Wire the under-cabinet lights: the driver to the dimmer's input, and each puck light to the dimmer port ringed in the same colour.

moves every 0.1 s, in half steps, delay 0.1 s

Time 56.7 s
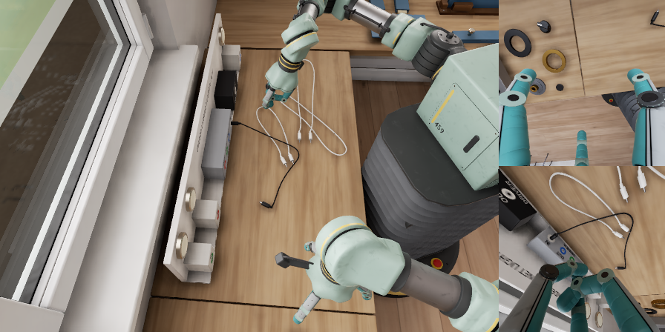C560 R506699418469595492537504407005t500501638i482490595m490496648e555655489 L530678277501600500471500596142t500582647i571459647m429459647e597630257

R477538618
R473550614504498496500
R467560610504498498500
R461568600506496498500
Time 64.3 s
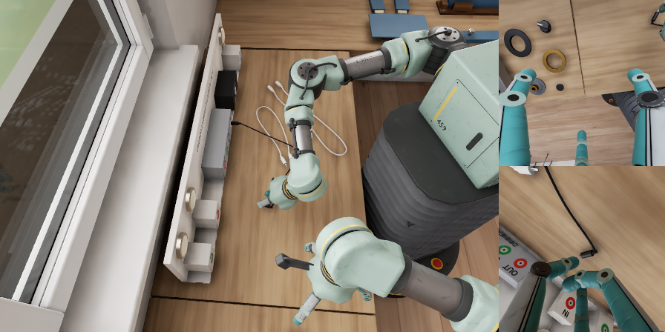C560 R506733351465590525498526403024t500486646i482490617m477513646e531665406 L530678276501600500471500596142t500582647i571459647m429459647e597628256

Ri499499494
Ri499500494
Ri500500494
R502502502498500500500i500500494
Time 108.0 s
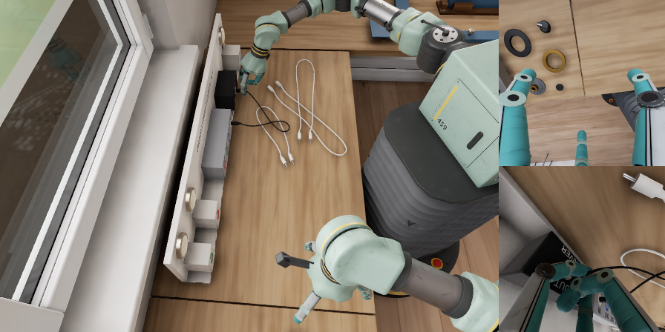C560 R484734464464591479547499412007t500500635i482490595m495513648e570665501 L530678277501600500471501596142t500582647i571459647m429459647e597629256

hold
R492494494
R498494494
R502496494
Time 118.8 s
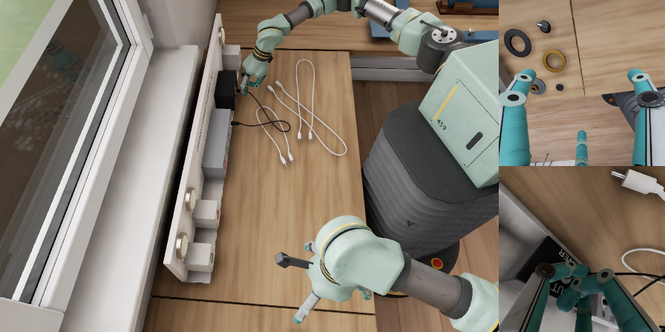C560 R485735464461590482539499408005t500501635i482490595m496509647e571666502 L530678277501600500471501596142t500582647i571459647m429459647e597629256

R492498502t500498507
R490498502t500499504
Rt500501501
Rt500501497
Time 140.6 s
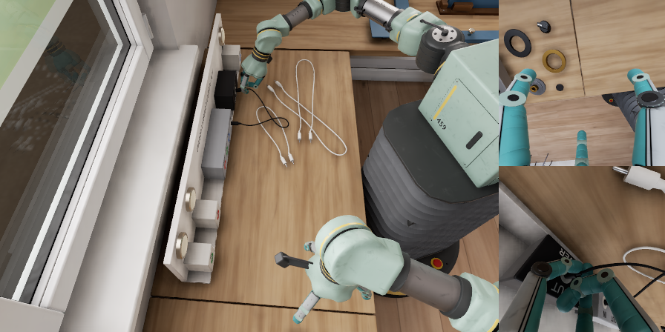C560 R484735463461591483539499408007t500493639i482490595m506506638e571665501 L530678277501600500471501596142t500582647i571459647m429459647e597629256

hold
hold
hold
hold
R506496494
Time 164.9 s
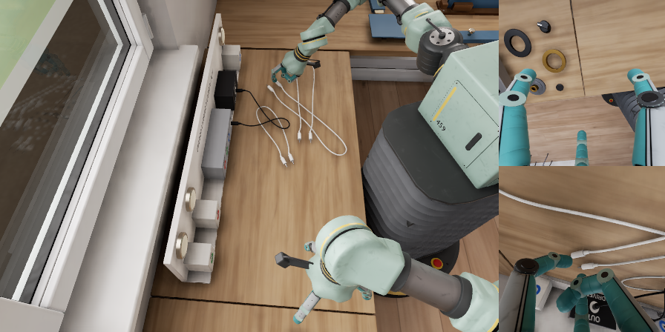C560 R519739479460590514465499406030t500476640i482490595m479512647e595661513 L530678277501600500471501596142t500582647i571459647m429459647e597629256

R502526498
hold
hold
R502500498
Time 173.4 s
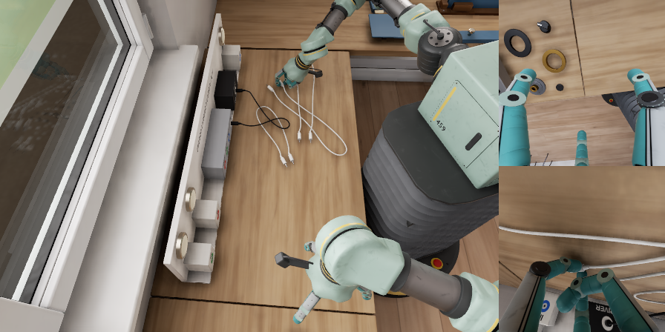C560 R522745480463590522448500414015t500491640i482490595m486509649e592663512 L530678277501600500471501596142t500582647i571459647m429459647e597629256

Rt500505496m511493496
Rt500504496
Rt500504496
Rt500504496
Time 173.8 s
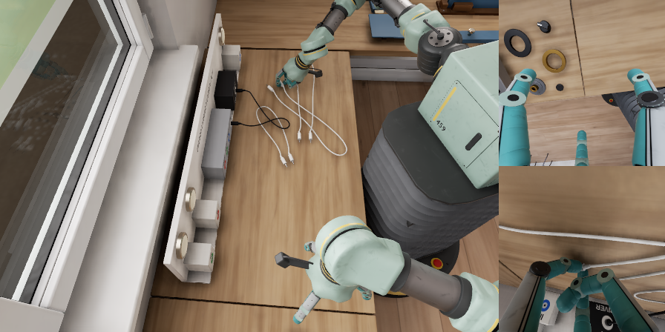C560 R522744480463590522448500414014t500492638i482490595m487509650e592663512 L530678277501600500471501596142t500582647i571459647m429459647e597629256

Rt500505495
hold
hold
Rt500495507
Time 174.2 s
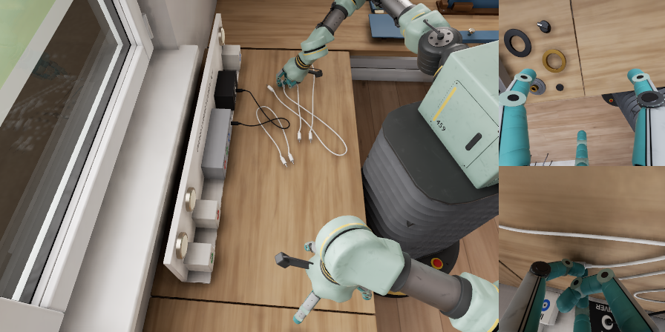C560 R522744480463590522448500414007t500496633i482490595m491506648e592663512 L530678277501600500471500596142t500582647i571459647m429459647e597629256

Rt500491509
R502498500t500488511m506497497
R500496502t500485511m507496497
R500488502t500483510
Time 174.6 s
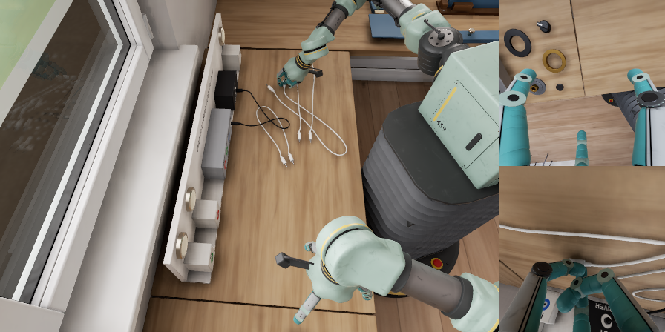C560 R522744480463590522448499414006t500496635i482490595m492504647e592663512 L530678277501600500471500596142t500582647i571459647m429459647e597629256

R500474504t500484508m507496497
R500466504t500490503
R500468502t500504497
R502478498t500510496m501499499
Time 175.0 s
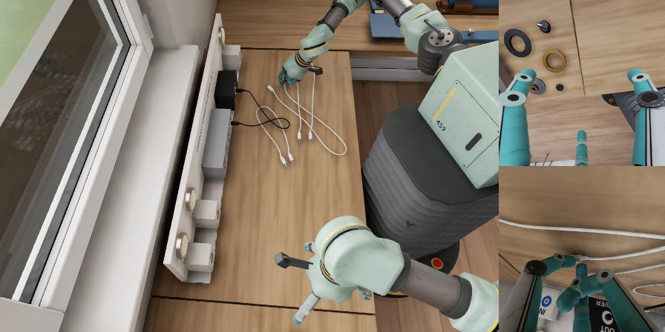C560 R522740480463590522448500414011t500480643i482490595m499500645e593662512 L530678277501600500471501596142t500582647i571459647m429459647e597629256

Rt500510497
Rt500506499
hold
hold
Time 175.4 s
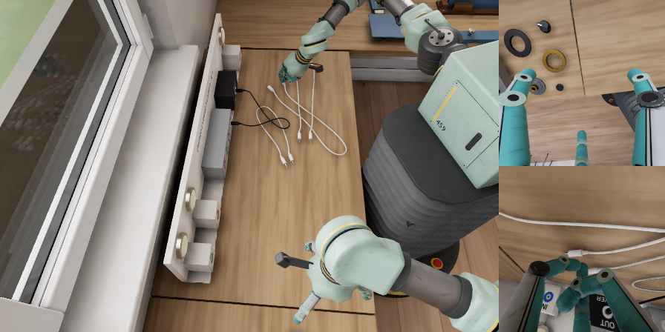C560 R522739480463590522448500414006t500490641i482490595m499502645e593662512 L530678277501600500471501596142t500582647i571459647m429459647e597629256

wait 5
R502490500500504500500t500498504i506503523m488506502
R504482500500508498500t500489506i533519551m483509502
R504478500502512496500i533519545
R506476500502514496500t500493502i528516525
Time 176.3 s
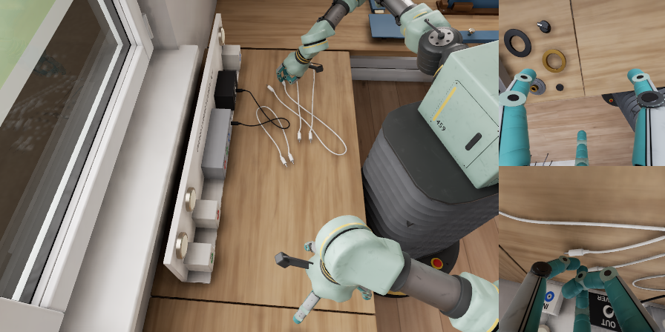C560 R522738480464590522447500415009t500486645i489494621m491506646e593662512 L530678277501600500471501596142t500582647i571459647m429459647e597629256

R506476500502516496500t500497501i514508507
R504476500502516496500t500498501m498500500
R504476500502514494500t500500499
R504478500502514494500
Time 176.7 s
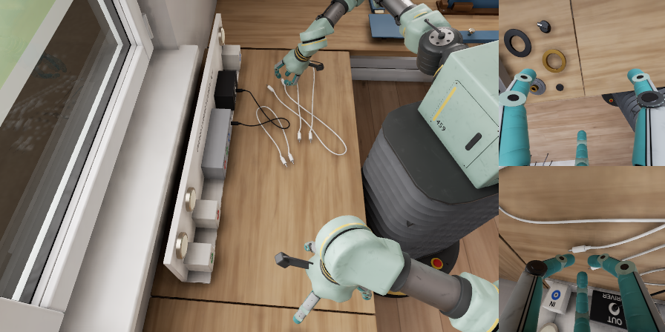C560 R522735480468591526440502420025t500478648i517510646m482511647e592662512 L530678277501600500471501596142t500582647i571459647m429459647e597629256

R504482500
hold
hold
R502496500
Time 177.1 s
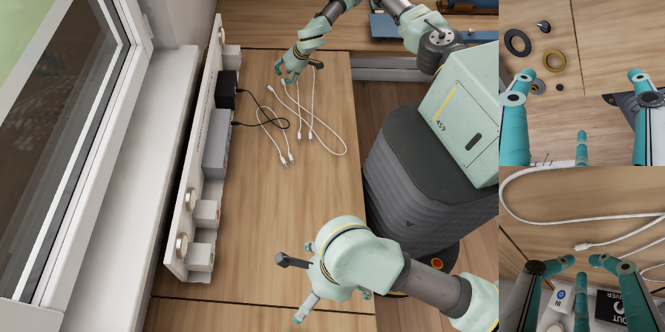C560 R523732481472592528436504424025t500479646i518510646m482510647e590662511 L530678277501600500471501596142t500582647i571459647m429459647e597629256

hold
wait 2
R504498500502510498500t500503501i497498501m504498500
R504500502502518494500t500504501m505498500
R504500502504524492500t500505500i496497500m505497500
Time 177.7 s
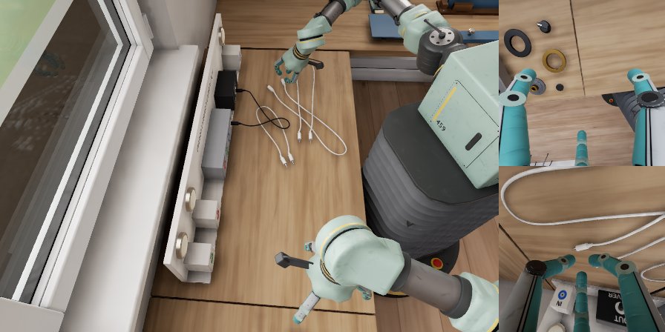C560 R523732481474592530433505426020t500482647i516509647m484509647e589662511 L530678277501600500471501596142t500582647i571459647m429459647e597629256

R504502502504526492500t500506500i495497500m505497500
R504500502504520494500t500506500i495497500m505497500
R504498500t500506500i495497500m505497500
Rt500506500i495497500m505497500
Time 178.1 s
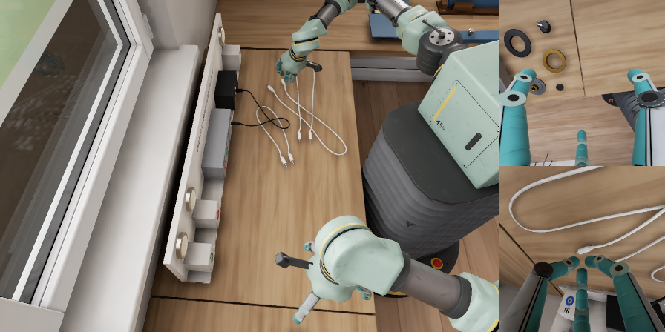C560 R523733482481592534425509434009t500488647i512506647m489506647e586663509 L530678277501600500471501596142t500582647i571459647m429459647e597629256

Rt500506500i495497500m505497500
Rt500505499i494497499m505497499
Rt500505498i494497497m506497497
Rt500509495i495497495m495503499
Ri489494493m493504500
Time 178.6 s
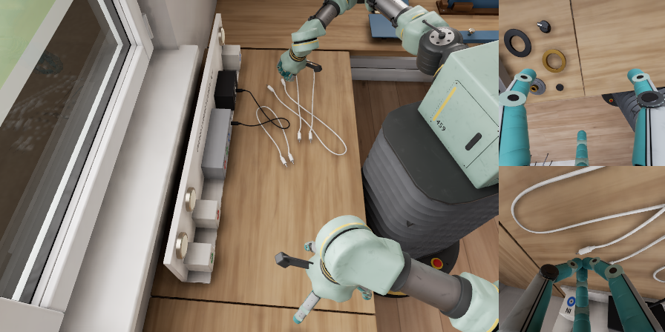C560 R524733482482592535425510435000t500493647i507504648m493504648e585663509 L530678277501600500471501596142t500582647i571459647m429459647e597629256

Ri486491490m493504500
Rm493503499
Ri487490490m493504499
Rm493504500
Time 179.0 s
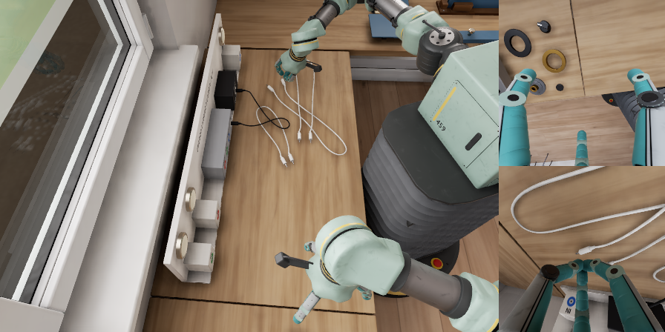C560 R524733482482592535425510435002t500496646i504506646m486509647e585664509 L530678277501600500471501596142t500582647i571459647m429459647e597629256

Ri487489490
hold
hold
Rm499500500
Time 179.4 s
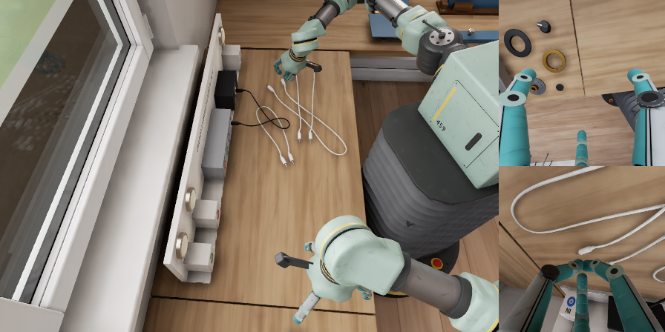C560 R524733482482592535425510435008t500496646i504506645m479512647e585664509 L530678277501600500471501596142t500582647i571459647m429459647e597629256

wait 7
R500500498500508500500t500492501i507501501m511494500
R500502498500516502500
R498504498500524502500i506501501
R498504498500524502500m504498499
R498502498500518502500
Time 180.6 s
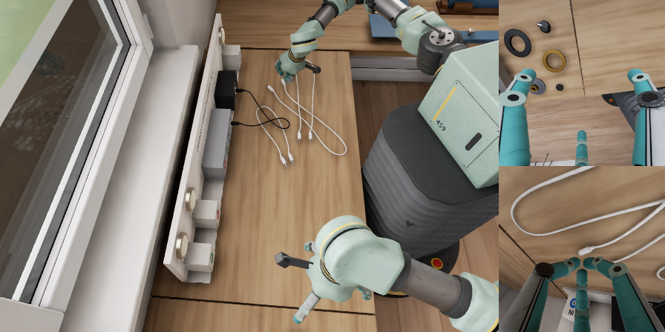C560 R523734482484592536419509441008t500488647i510506646m489507647e583664508 L530678277501600500471501596142t500582647i571459647m429459647e597629256

hold
hold
R502498500500502500500
hold
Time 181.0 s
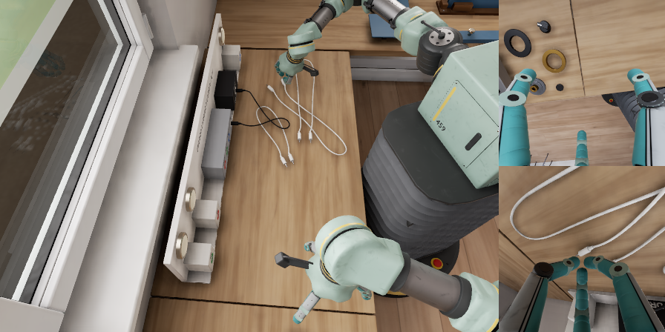C560 R523734482486592537416508446008t500488647i511506646m489506646e582665508 L530678277501600500471501596142t500582647i571459647m429459647e597629256

hold
Ri492495497m492504500
R504496498i486492491
Ri486492490m492505500
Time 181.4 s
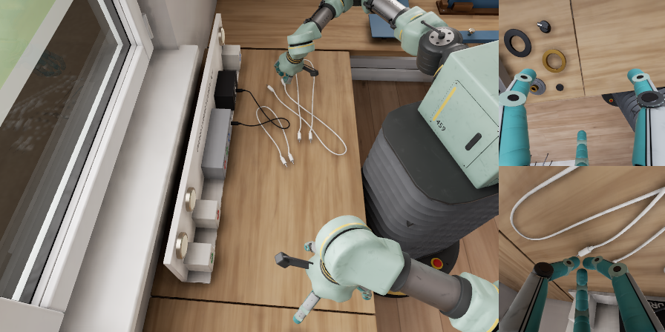C560 R523734482486592537416509447008t500488647i507504645m486508646e582665508 L530678277501600500471501596142t500582647i571459647m429459647e597629256

Ri486492489m494503500
Ri487492488
Ri488493488
Ri492495490
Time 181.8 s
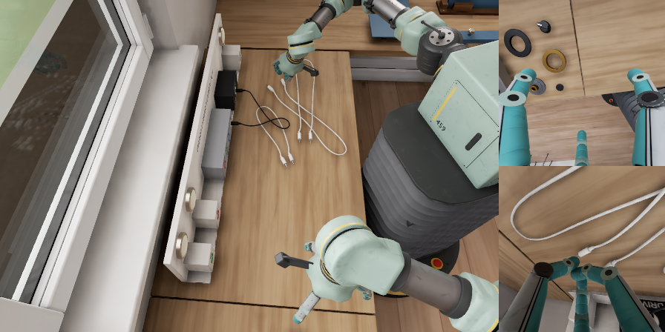C560 R523734482486592537416509447018t500487647i488493629m479512646e582665508 L530678277501600500471501596142t500582647i571459647m429459647e597629256

Ri495497492
Ri497498493
Ri498499494
Ri499499494
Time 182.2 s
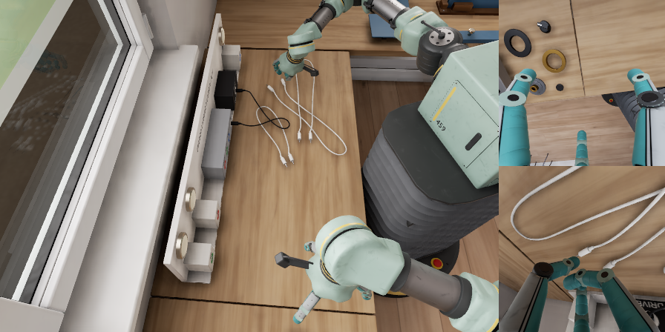C560 R523734482486592537416509447022t500488647i482490620m479512646e582665508 L530678277501600500471501596142t500582647i571459647m429459647e597629256

Ri499499494
Ri499499494
Ri499500494
Ri499500494
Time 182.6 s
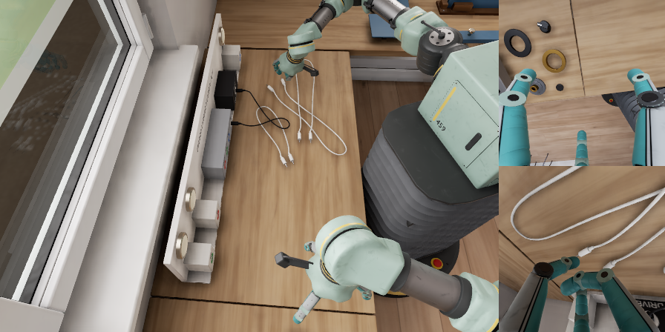C560 R523734482486592537416509447023t500487647i481489613m479512646e582665508 L530678277501600500471501596142t500582647i571459647m429459647e597629256

Ri500500494
Ri500500494
Ri500500494
Ri500500494
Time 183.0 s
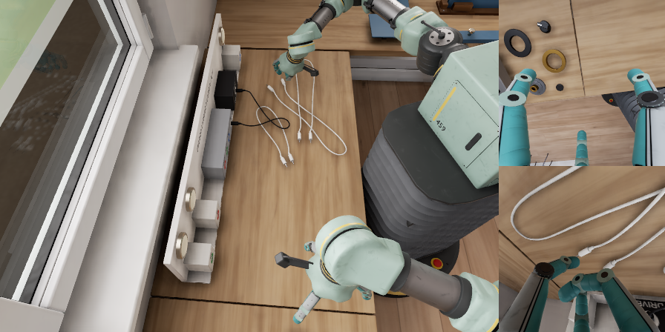C560 R523734482486592537416509447023t500487647i481489604m479512646e582665508 L530678277501600500471501596142t500582647i571459647m429459647e597629256

R502498498i501500494
R502514498i501500494
R500532496i501501495
R500542496
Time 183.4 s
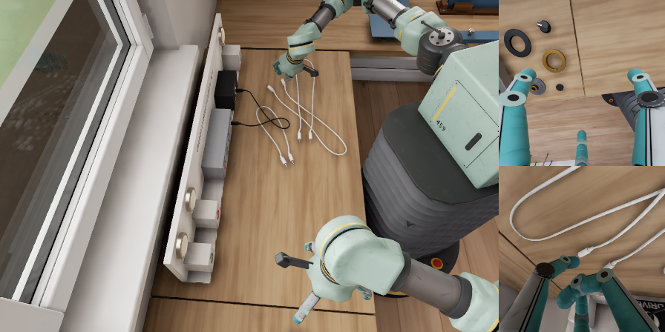C560 R523736482486592537416509447022t500487647i482489597m479512646e581665507 L530678277501600500471501596142t500582647i571459647m429459647e597629256

R500540498
R502532500
R502522500
R502512498
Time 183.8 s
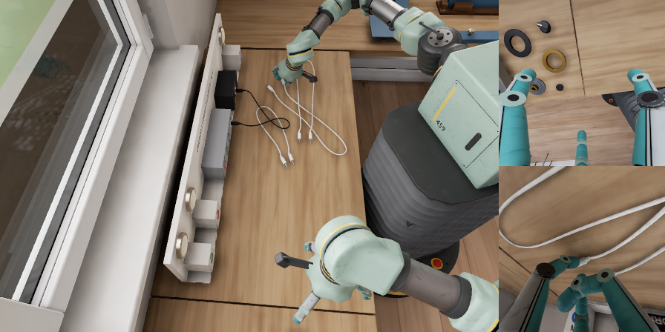C560 R523742482486592537416509447022t500487647i482490595m479512646e580667507 L530678277501600500471501596142t500582647i571459647m429459647e597629256

R502506498
hold
hold
hold
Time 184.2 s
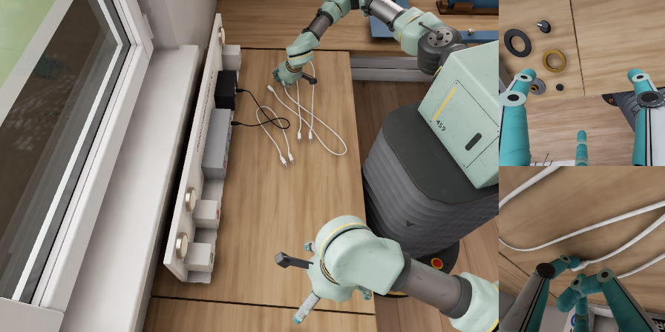C560 R523743481486592537416509447022t500487647i482490595m479512646e580667507 L530678277501600500471501596142t500582647i571459647m429459647e597629256

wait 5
Rm505498501
Rm507496501
Rm507496501
Rm508495500
Rm510495498
